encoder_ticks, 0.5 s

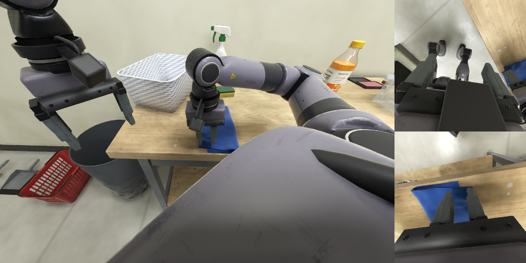R joints 80 65 -67 132 -82 108 -67, 312 -276 45, -4 -7 -100, 71 70 -7, 28. L joints 113 -4 -86 72 -68 99 -102, 399 -60 162, 0 0 -100, 0 -100 0, 94. Torso joints 298. Camera 119 -57 348, 53 -50 -68, -68 -73 0
2964,2782,1290,3547,1110,3278,1283,28,3338,2007,1069,2863,1270,3177,885,94,298

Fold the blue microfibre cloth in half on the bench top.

2920,2778,1263,3551,1054,3240,1341,28,3337,2007,1068,2863,1269,3177,886,94,299
